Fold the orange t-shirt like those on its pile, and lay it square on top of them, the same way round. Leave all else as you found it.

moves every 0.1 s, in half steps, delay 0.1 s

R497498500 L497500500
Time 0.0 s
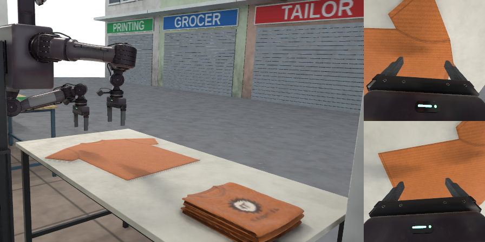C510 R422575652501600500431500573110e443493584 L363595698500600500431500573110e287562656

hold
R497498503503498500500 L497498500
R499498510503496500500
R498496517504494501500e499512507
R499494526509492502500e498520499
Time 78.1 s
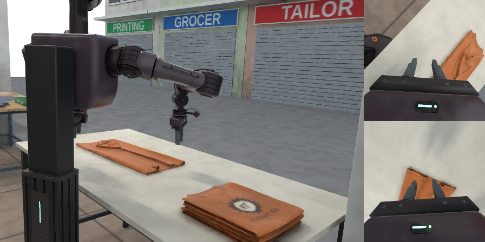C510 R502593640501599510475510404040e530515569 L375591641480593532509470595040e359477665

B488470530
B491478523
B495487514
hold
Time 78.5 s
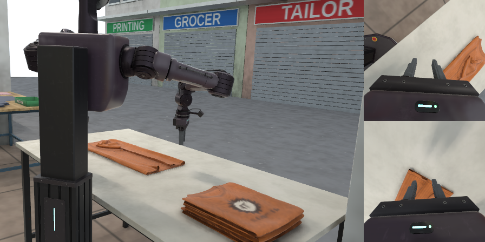C510 R505593641500599510485510402040e540515572 L378591629477593529500470595040e360477651

hold
hold
hold
hold
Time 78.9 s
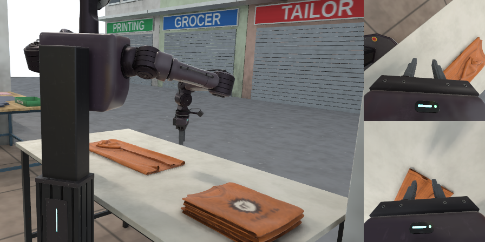C510 R505593642501599510486510402040e541515573 L378591629477593529499470595040e360477650

hold
hold
hold
hold
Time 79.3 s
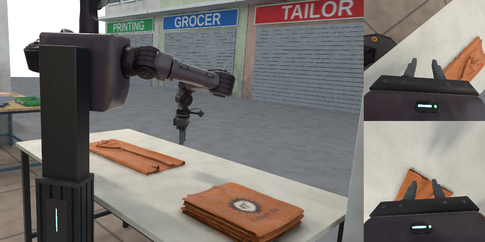C510 R506593641500599510486510402040e541515572 L379591628477593529499470595040e361477650

hold
R497500500501496498500 L514500496500496497500
R497500503500490497500 L531502495500494494500
R499502504500488494500e497496516 L539504494498492493500
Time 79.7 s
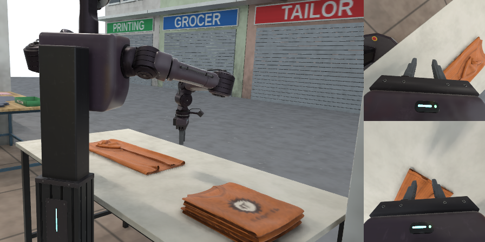C510 R505593642501599511487511401040e541515572 L380591628478593529498470595040e361477650

R499504507500488494500 L544506496498490493500
R496506507501486496500e496494517 L546508495499488492500
R495506506500484494500e497490519 L551508494498488490500
R496506510501482493500e496492520 L555512492498486490500
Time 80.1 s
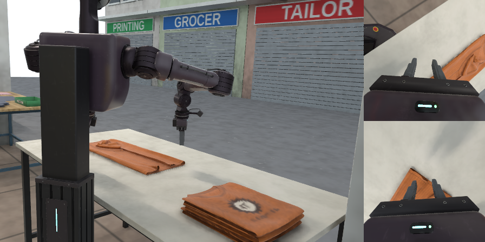C510 R505594643503599510496510401040e540514575 L388592627480594527490471595040e366480651

R496510510501482493500e496490520 L558514495499486489500
R496512510501482493500e494488522 L562514496498486487500
R495512512501480493500 L563514494498486487500
R495512512501480493500 L565516493499484489500
